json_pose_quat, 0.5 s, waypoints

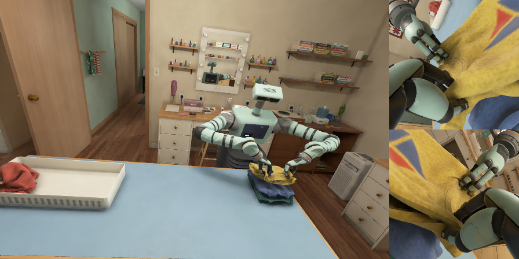R 531 -85 936, 27 12 -95, 3 99 13, 1, tips 14 36 102, 16 50 105, 3 49 105. L 532 60 936, 27 -12 -95, -4 99 -14, 2, tips 15 -35 103, 20 -50 106, 3 -49 105. Base. Camera 1270 -608 1514, -91 12 -41, 9 99 11
{"right": {"position": [0.531, -0.085, 0.936], "rotation": [0.137, 0.026, 0.988, 0.064], "gripper": 0.001, "thumb": [0.014, 0.036, 0.102], "index": [0.016, 0.050, 0.105], "middle": [0.003, 0.049, 0.105]}, "left": {"position": [0.532, 0.060, 0.936], "rotation": [0.137, -0.028, 0.988, -0.067], "gripper": 0.002, "thumb": [0.015, -0.035, 0.103], "index": [0.020, -0.050, 0.106], "middle": [0.003, -0.049, 0.105]}, "base": [0.000, 0.000, 0.000]}

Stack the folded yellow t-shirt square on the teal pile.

{"right": {"position": [0.552, -0.087, 0.900], "rotation": [0.131, 0.027, 0.988, 0.080], "gripper": 0.000, "thumb": [0.016, 0.058, 0.091], "index": [0.016, 0.031, 0.096], "middle": [0.003, 0.039, 0.100]}, "left": {"position": [0.553, 0.059, 0.900], "rotation": [0.132, -0.031, 0.987, -0.084], "gripper": 0.000, "thumb": [0.016, -0.058, 0.091], "index": [0.016, -0.029, 0.096], "middle": [0.004, -0.039, 0.100]}}
